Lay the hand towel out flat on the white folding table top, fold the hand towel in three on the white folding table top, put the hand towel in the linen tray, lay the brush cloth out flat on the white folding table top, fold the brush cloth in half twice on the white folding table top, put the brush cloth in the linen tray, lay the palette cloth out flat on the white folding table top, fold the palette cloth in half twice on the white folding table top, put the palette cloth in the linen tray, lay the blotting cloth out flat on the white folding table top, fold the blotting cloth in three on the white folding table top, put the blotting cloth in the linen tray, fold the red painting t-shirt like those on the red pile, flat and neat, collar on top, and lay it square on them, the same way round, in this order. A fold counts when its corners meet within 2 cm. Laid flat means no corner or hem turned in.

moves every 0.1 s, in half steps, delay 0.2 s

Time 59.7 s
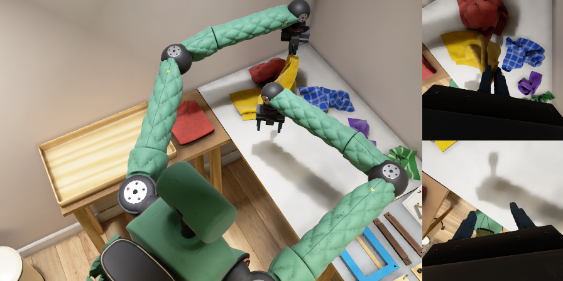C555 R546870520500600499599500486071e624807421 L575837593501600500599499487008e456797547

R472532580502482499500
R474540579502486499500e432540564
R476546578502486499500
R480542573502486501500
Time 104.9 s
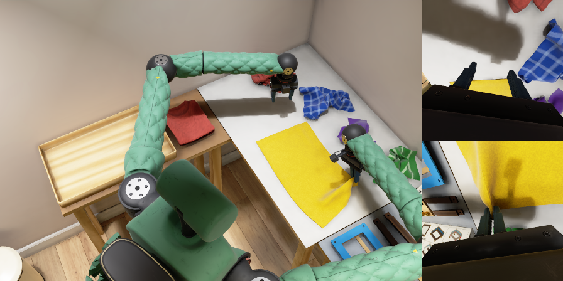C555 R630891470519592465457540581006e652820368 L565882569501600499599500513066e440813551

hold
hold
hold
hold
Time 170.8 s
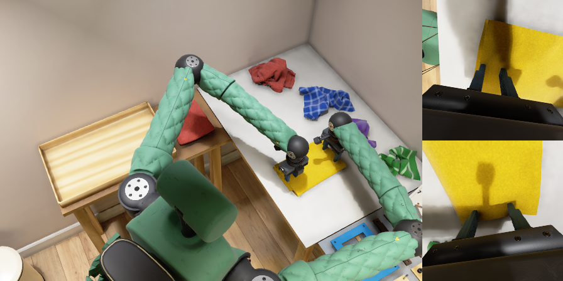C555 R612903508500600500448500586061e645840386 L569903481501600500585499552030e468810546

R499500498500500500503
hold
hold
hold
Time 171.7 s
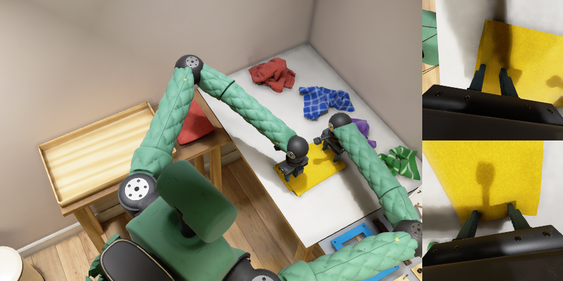C555 R612904508500600500450500586060e645840385 L568904481501600500586499551030e467810546

R491500455500528500500 L470500505501530502500
R489500455500528500500 L470500505500528500500
R487500456498530501500 L473502506500528500500
R487500456498528501500 L473500508501528502500
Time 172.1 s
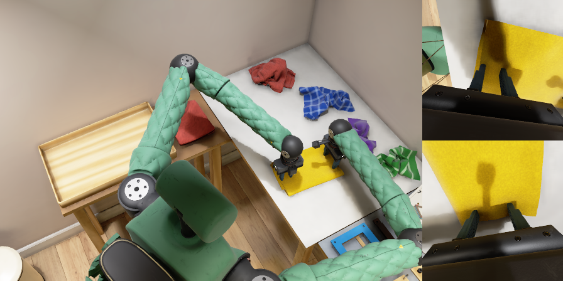C555 R611904500500600500466500594060e648842378 L563904482501600500594499534030e462810548

R487500456498528501500 L475500507501528502500
R484500455500528500500 L476500505500530500500
R482502455500528500500 L476500505500530500500
R480500454498528501500 L479500506500528500500
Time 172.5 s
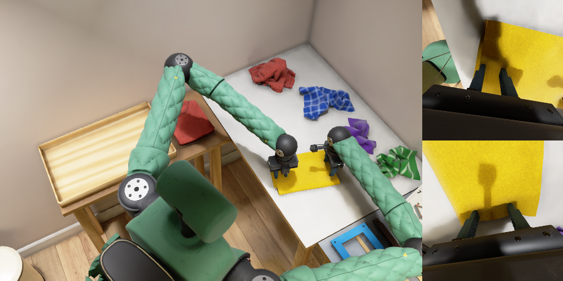C555 R609904491500600500486500599060e650843371 L558904484501600500599499515030e457810549

R480500454498530501500 L480500508500528500500
R478500454500530500500 L481502508501528502500
R479500456500528500500 L483500507501528502500
R476500455498528501500 L485500507500530500500
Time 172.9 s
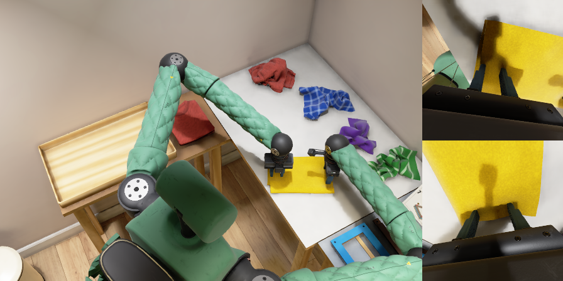C555 R605904482500600500507500600060e651844364 L554904485501600499600499494030e452810550

R474500456498528501500 L485500507500528500500
R474500456500528500500 L485502507500528500500
R472500456500528500500 L487500506500530500500
R470500457498528501500 L489500503501528502500
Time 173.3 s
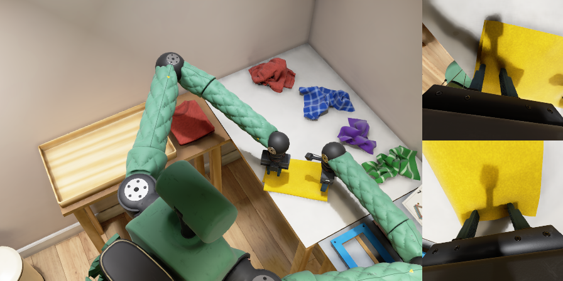C555 R601904473500600500527500596060e652846358 L551904487501600499596499474030e449810550

R468502455498530501500 L489502503501528502500
R468500457500528500500 L491502505500528500500
R467500460500528500500 L493500504500528500500
R467500460498528501500 L494500502500530500500
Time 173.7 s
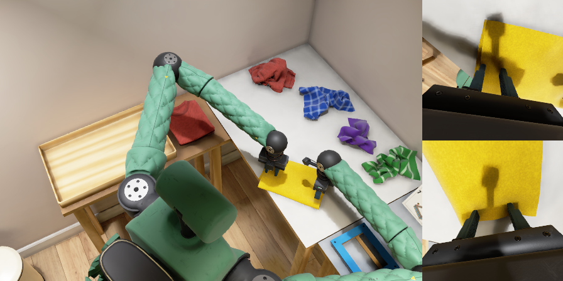C555 R595904464500600500547500588060e653848352 L549904488501600499589499454030e447810550

R465500458499528502500 L494502502500530500500
R463500461501528502500 L496502501500528500500
R461500462500528500500 L496500499501528502500
R462500463498528501500 L498500499501528502500
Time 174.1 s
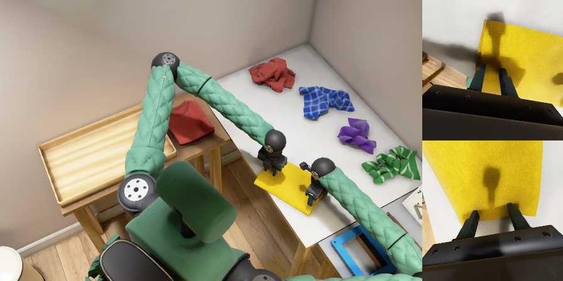C555 R589904456500600500563500577060e653850348 L548904489501600499578499437030e445810551

R460500464498528501500 L499500498500530500500
R460500464498530501500 L501502498500530500500
R460500464500528500500 L501502496500528500500
R458500465500528500500 L500500494500528500500
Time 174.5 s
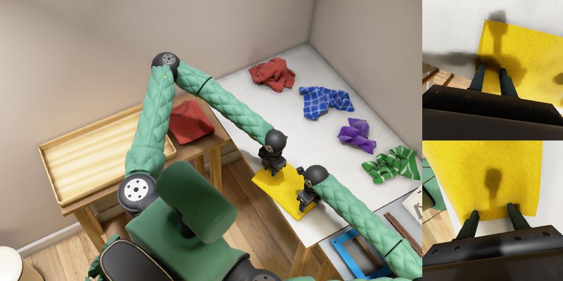C555 R581904449500600500578500563060e653852346 L548904489500600499563499422030e445810551

R467500474500522500500 L500500494500522500500
L501500496500512500500
R494500495498504501500
hold
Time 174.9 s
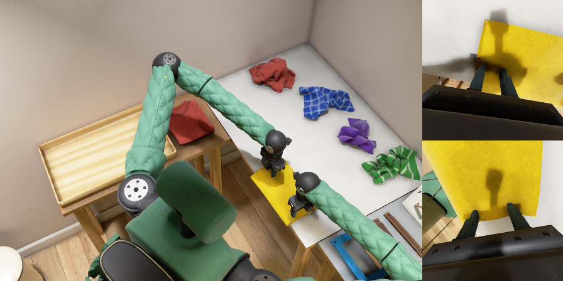C555 R574904443500600500588500547060e652855345 L549904488500600499548499412030e446810550

hold
R498496499 L498496499
R498486499e500486500 L498486499e506488500
R498468499e500468500 L498470499e506472500
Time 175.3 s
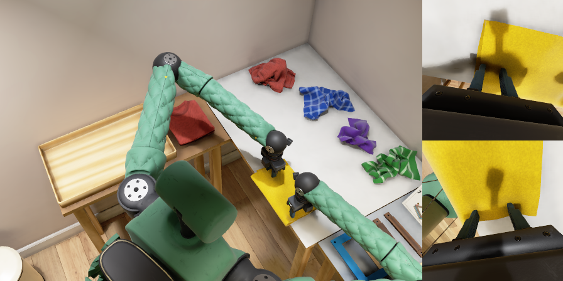C555 R573904442500600500589500545060e652855345 L549904488500600499546499411030e447810550

R498452499e500456500 L499452498e506458500
R497446497e500454500 L498444499e504458499
R498438499e501450502 L498438499e502452499
R500444500e501452502 L498444499e504456499
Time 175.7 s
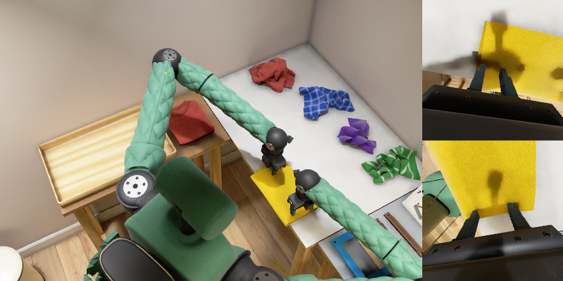C555 R573898442500600499589500545060e652849345 L549898488500600499546499411030e447804550

R498454499e500460500 L499454498e506462500
R498452499e500458500 L500454500e506460500
R498454499e500458500 L498454501e506460500
R500460500e498460501 L498460499e506464500
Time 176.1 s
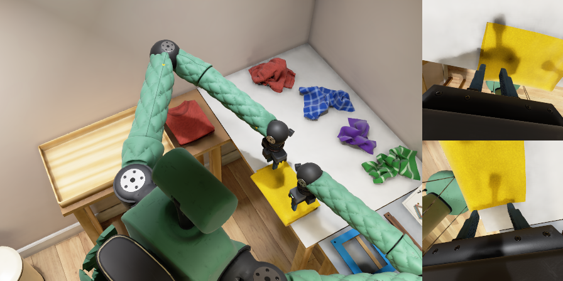C555 R573887442500600499589500545060e652838345 L549886488500600499546499411030e446793550

R498476499e498474501 L498474499e506476500
R498492499
hold
hold
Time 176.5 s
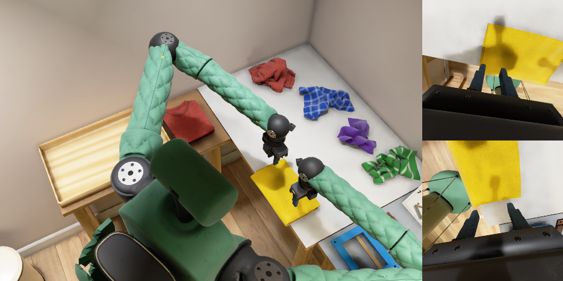C555 R573879442500600499589500545060e652830345 L549879488500600499546499411030e447785550

hold
hold
B497501500
B486505500
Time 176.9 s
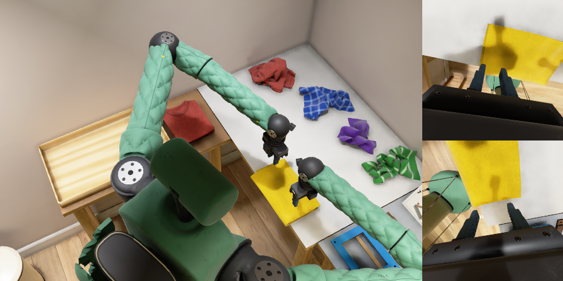C555 R573879442500600499589500545060e652830345 L549879488500600499546499411030e447785550

B471510499
B459513498
B455514499
B458513500
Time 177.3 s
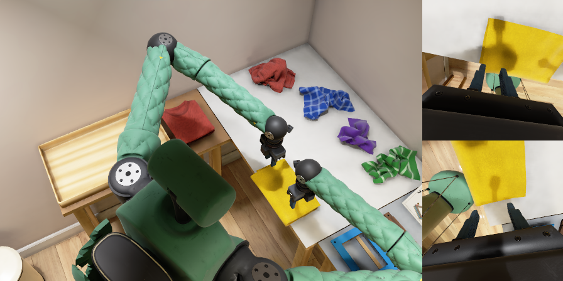C555 R569880440499600499589501545060e646830342 L545880486499600499546499411030e441784548

B471510499
B486505499
hold
hold
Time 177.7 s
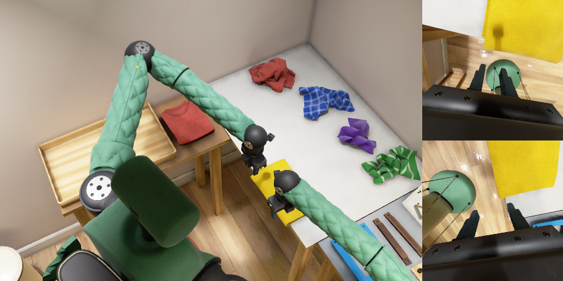C555 R551878429501600500589499545060e632830333 L527878475501600499546499411030e427785539

hold
hold
hold
hold
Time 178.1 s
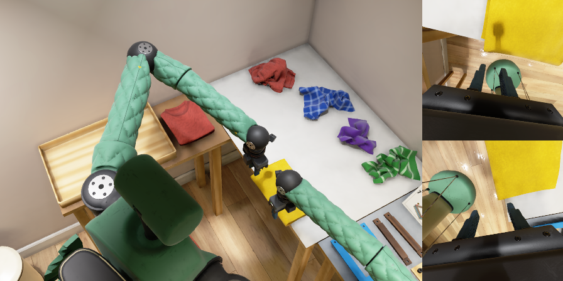C555 R553880431499600499589501545060e631830332 L530880476499600499546499411030e427785539

L500500500
hold
R500498500
hold
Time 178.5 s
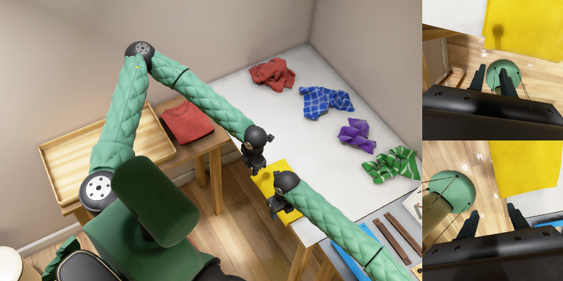C555 R552879430500600499589500545060e630830332 L528879475500600499546499411030e426785539

R497500497503500495500 L495500497499494496504
R497508497505500490500 L494506500495482489500
R495514497508500485503 L494514502493474485503
R496516499507500483500 L495516504493472483500
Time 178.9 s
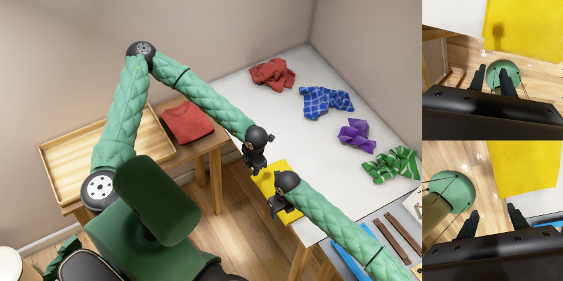C555 R552879430501600500589499545060e631830332 L528879476501600499547498412030e426785539

R496516499507500483495 L495514504493472483500
R498514499509498483500 L494514502493474483500
R497514497509500483500 L496514501492472481503
R497514497510500484500 L496514499492472481500
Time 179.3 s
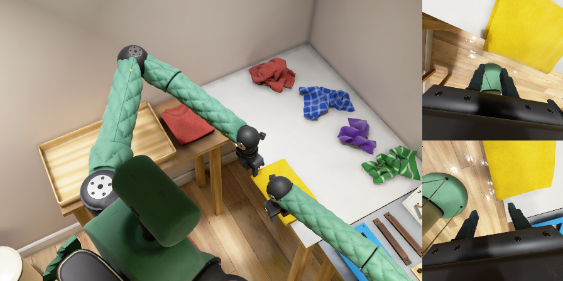C555 R552883429512599505589487544059e630832334 L528883476513599495563488423033e417791540

R497514497508500485500 L494514502493472483500
R499516496507500483500e498508509 L494516502493472483500e466528500
R497516497509500483497 L494516502493472483503
R495516497509498483507 L496514501493472483500
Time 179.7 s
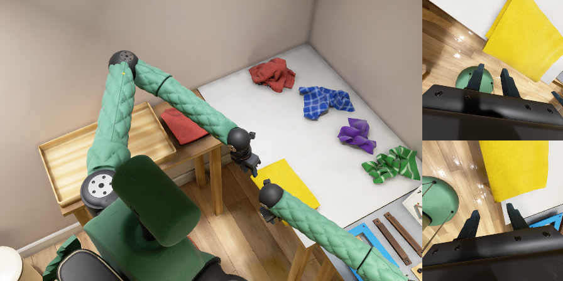C555 R552886429524596512586473543057e629834336 L527886477526596493575476438036e408798540

R497516497509498483500 L496514501493472483500
R499514498507500483500 L496514501493474483500
R499514498507500483500 L494514502492472481503
R497514497510500484500 L493514504492472481500
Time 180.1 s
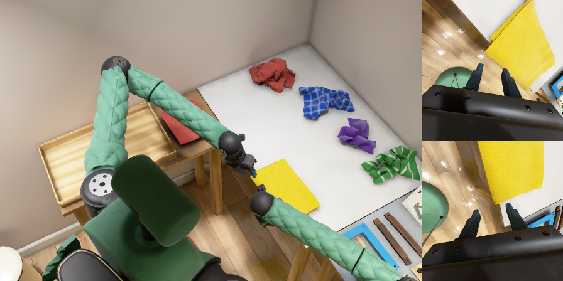C555 R551890429535592518582460542054e628836339 L526890478539592495582463456039e400804539

R497514497510500484497 L493514504493472483500
R499516496509500483507 L494514502493472483500
R499516496507500483500 L496514501493472483503e476540490
R499516496507500483500 L496514501495472483500
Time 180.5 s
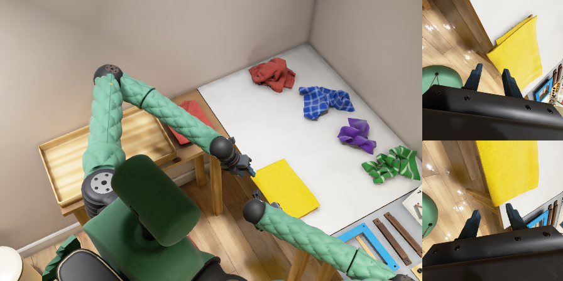C555 R551894429546585524576448539054e626840342 L525893479550586499584451476042e391813538

R499516496510500484500 L498514501495472483500
R498516494510500484500 L498514499493472483500
R498516494509500483497e493508519 L498514499493472483503
R499514496509500483500 L496514501493472483500
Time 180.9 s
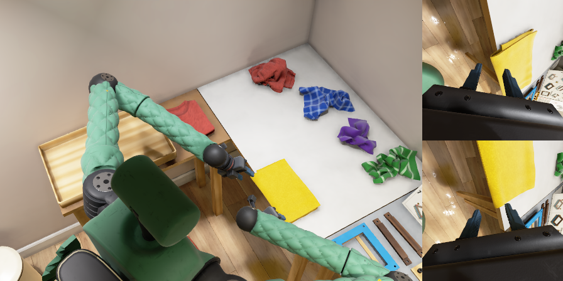C555 R551898429556578529569437535051e625843345 L524897480560580506580440495045e385822535

R502514499506500486507 L501514502495476485500
R507516502503500491500 L506516500497484489500
R512516505503498495500 L513516500498492494500
R516514506 L515516502
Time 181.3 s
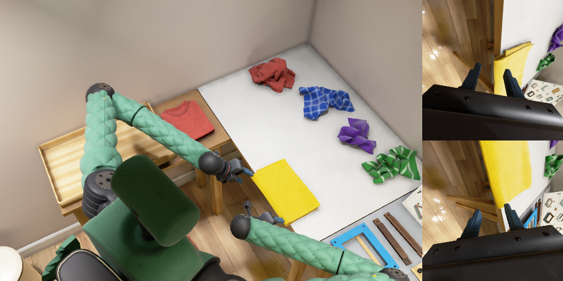C555 R550901428565569533561427531048e623846349 L523900480567573515572432514048e380832532

R516514506 L518516503
R516514506 L520516502
R516516506 L517516501e526508505
R517516507 L517516501
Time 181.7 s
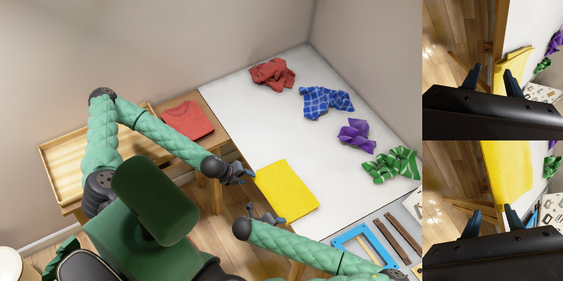C555 R553905430566567535559426531048e623846348 L526904481568572516570430517048e382836531

R512512505e503494497 L513512500
hold
L499498498
R499498498 L499498498
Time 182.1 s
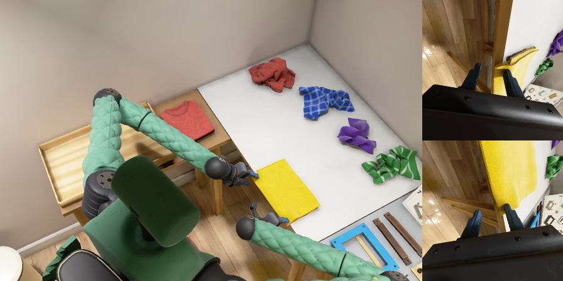C555 R557909432566567534559426531048e624846347 L530908482568572516570430517048e386838531

hold
hold
R501498498
R503500497 L501498498
hold
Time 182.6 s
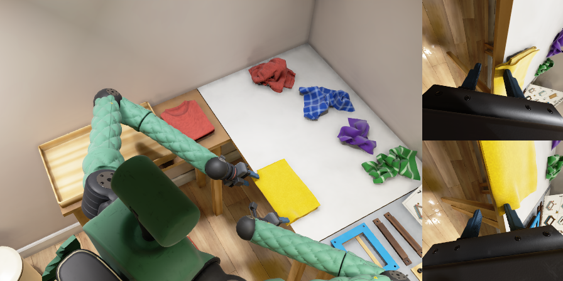C555 R557909432566567535559426531048e624845347 L530908482568572516570430517048e386838531

L501498498
hold
hold
R502494499500502500490 L504494499500500500490
R506492498500502500481 L506492500500500500481
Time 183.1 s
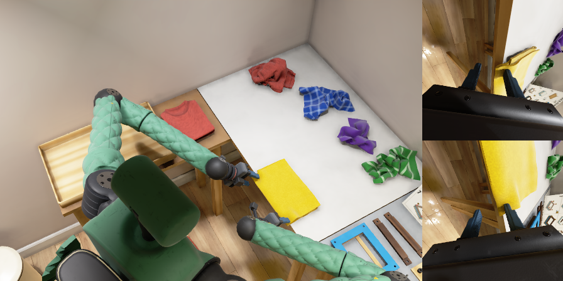C555 R557909432566567535559426531048e624845346 L530909482568572516570430517048e386838531

R506490500 L506492500
R506492500500500500481 L506492498500500500487
R506492500 L506492498
R506492500501500502490 L506492498500500500491
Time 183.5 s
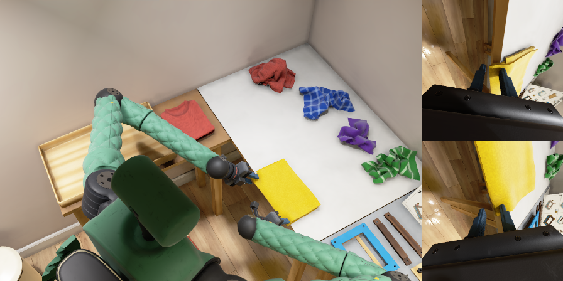C555 R558908432566567534559426531021e624845346 L531907482568572516569430517020e387838531

R506492500 L506492498
R506492500500500500491 L506492498500500500495
R504492501 L506492500500500500495
R504492501 L506492500
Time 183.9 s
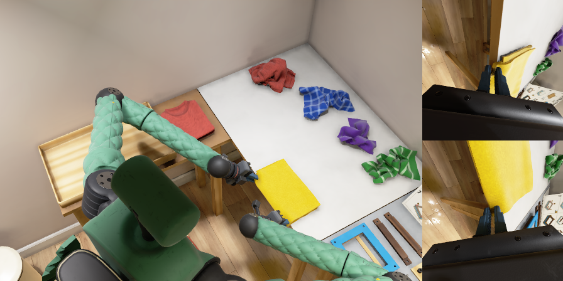C555 R559906432566567534560426531000e625843345 L533906482568571516569430517005e388837532

L506494498
hold
L501498498502500499490
hold
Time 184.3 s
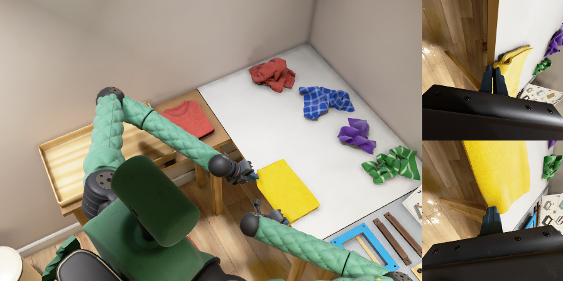C555 R560905433566567534560426531000e625843345 L533905483568572516569430517005e389837532

hold
R489486491500500500514
R477478486500500500531
R478486488
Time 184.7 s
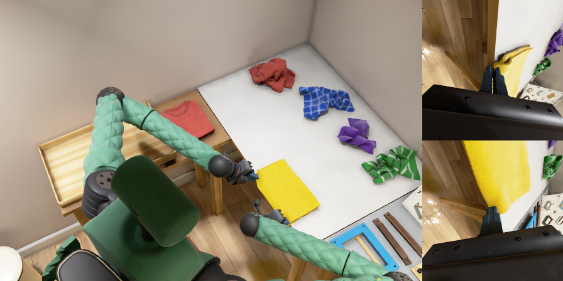C555 R560905433566567534560426531000e625843345 L533905483568572517570430517004e389837532

R487502491500500500530
R499510498
R510512505e502494499
R517508509
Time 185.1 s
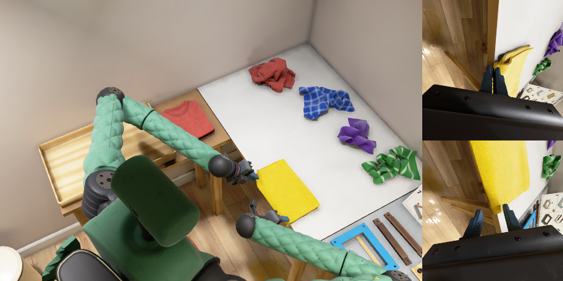C555 R556904431566567534560426531042e624844346 L533905483568572517569430517004e389837532

R522502510
R521498508
R521496508
R519494507
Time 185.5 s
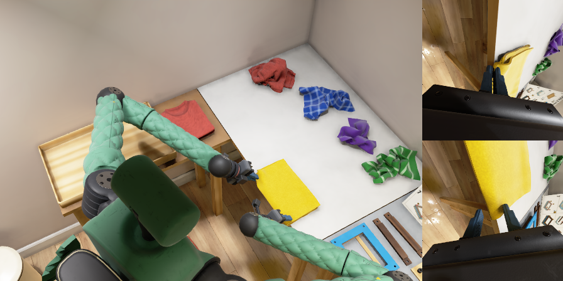C555 R560905433566567534560426531042e625843346 L533905483568572517570430517004e389837532

R512490505
R506484500
R501482498
R501482498
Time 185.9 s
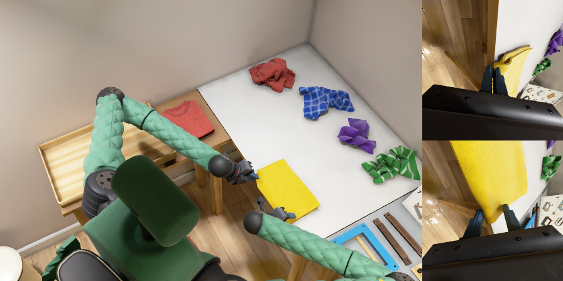C555 R563904435566567534560426531042e626841344 L533905483568572517570430517004e389837532

R502482499e505486503
hold
hold
hold
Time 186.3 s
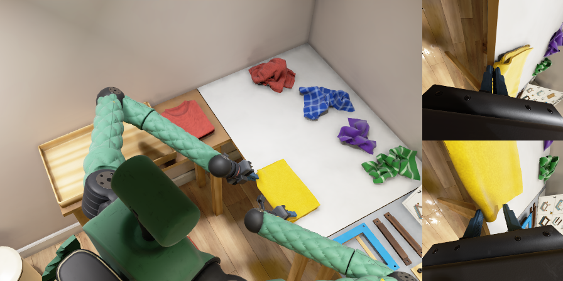C555 R564901435566567534560426531042e627839344 L533905483568572517570430517004e389837532

hold
R499500496502500499492
R497502497502500499483
R494502495
R494502495500500500480
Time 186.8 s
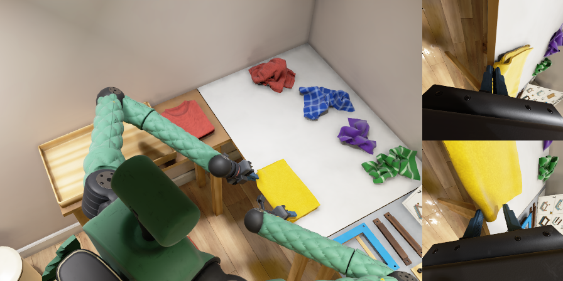C555 R564901435566567534560426530042e627838344 L533905483568572517570430517004e389837532

R494504495
R497504497500500500492
R497504497
R497504497500500500495
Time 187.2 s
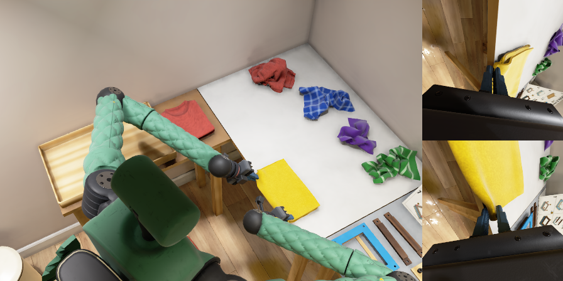C555 R563902434566567534560426530010e626840344 L533905483568572517570430517004e389837532

R496504495500500500495
R496502495
hold
hold
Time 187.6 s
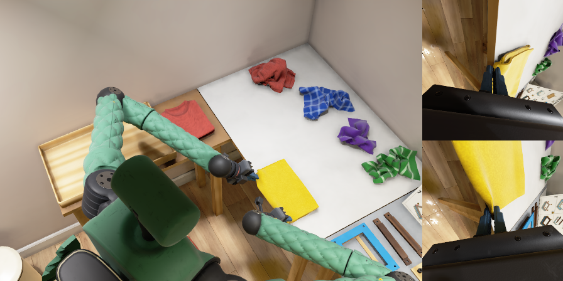C555 R562903434566567534560426530008e626841344 L533905483568572517570430517004e389837532

R499500498
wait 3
R501482498 L504482499
R502466499 L507464502
R502458499 L509454502
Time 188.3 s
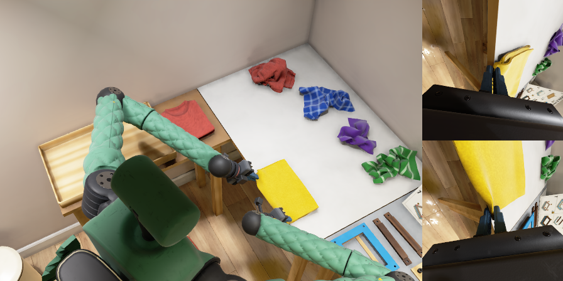C555 R562904434566567534559426530008e626841344 L533905483568572517570430517004e389837532

R504456499e508474500 L509454502
R506454500499500504500 L509452502499500504500
R507450502496500507500 L509446503498500509500e528458517
R509448503492500515500 L511442503496500514500
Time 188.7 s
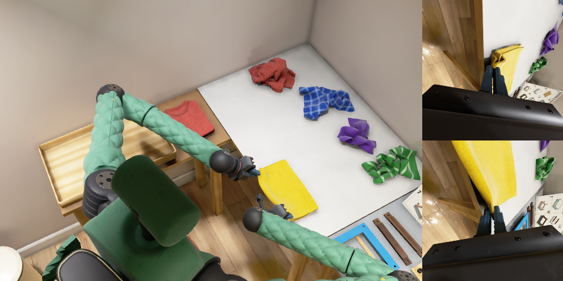C555 R562896434566567534560426531007e627837344 L535898483568571516569430517004e390833533

R514444504488500522500e515456475 L514438504496500520500
R516438504487500525500 L516434506495500525500
R515438500489500524500 L516436506495500525500
R515438502489500524500 L516436504494500523500
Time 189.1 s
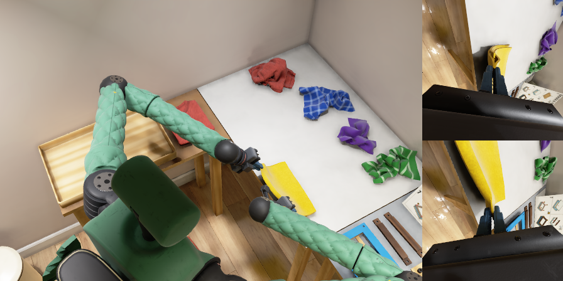C555 R565885436558576530567434535007e630830341 L537886485561578515576437518004e396823537

R516436506489500524500 L516432506494500523500
R515432508487500525500e509454483 L517432507495500525500e555442509
R511432507487500525500 L514432506495500525500
R510430505488500522500 L510430505494500523500
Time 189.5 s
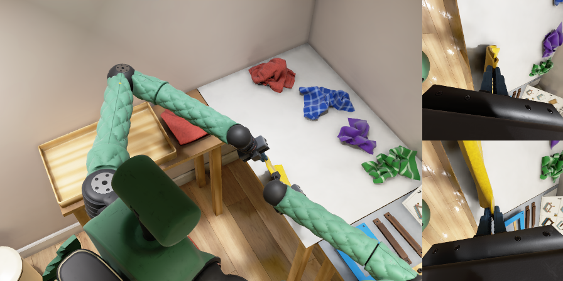C555 R568873436544587523577451540007e632821335 L541873486547588511585452521004e405811539

R510430505488500522500 L507426502494500523500
R507426502489500520500 L505424503496500522500
R502426499491500517500e504486499 L504426501496500520500e543452497
R500420500491500517500e504466505 L501422502496500520500
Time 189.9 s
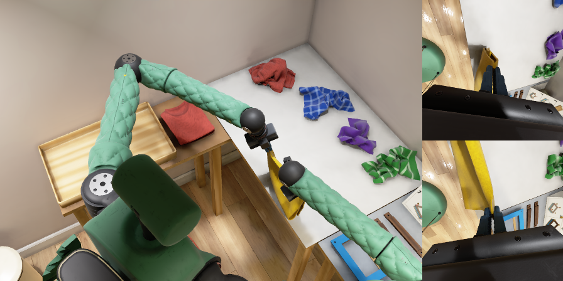C555 R571858438528595515584469544007e634812332 L544858488531595507592468522004e414799540

R500420500491500519500 L498418501496500520500
R500418500491500517500 L498420501496500520500
R500420500489500518500 L501420502494500521500
R499420502489500520500 L502420501494500523500
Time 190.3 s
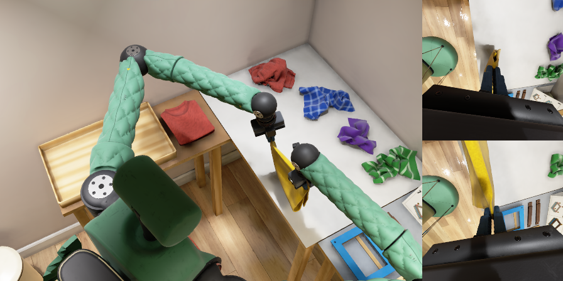C555 R572842438515599508588483545007e635805332 L545842488517598504596482523004e421788539

R500428500491500517500 L502426501496500520500e543460491
R499452498495500510500 L502450499498500513500
hold
hold
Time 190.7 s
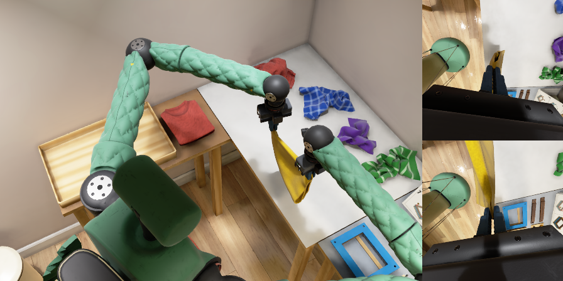C555 R572826439502600501589498546007e635799333 L545826489503600500597497523004e428779538

L496498499
R496496501
R496496501499500502500
L496498499
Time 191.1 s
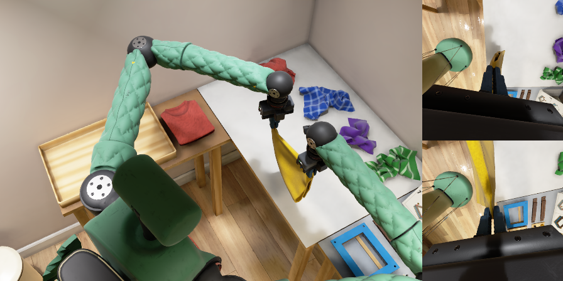C555 R572825439500600500589500546007e635798333 L546824489500600500597500524004e429778538

R498498499500500500500
L496498499
hold
hold
